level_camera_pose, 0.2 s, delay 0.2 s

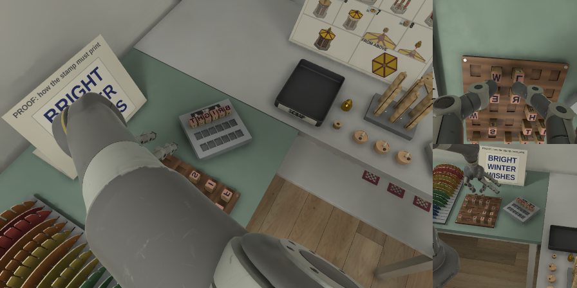R -157 679 266, 3 100 6, 47 -7 88, 20, tips 0 -23 176, 30 125 157, 0 21 178, -30 125 157. Camera 749, 4 87 49, 100 -5 0
R461670317503600506547493588020t500500500i500500500m500500500r500500500

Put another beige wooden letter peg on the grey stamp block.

R459673314503600506551493586020
